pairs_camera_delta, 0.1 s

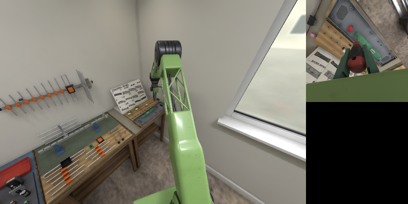R 19 -48 1133, 1 82 57, 32 53 -78, 32. Base. Camera 760, 0 -83 -56

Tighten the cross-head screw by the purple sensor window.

position x=+0 y=+3 z=+2 rotation rx=+0.0 ry=+10.7 rz=+7.3 grip=-32 | base forward=+0 left=+0 turn_left=+0.0
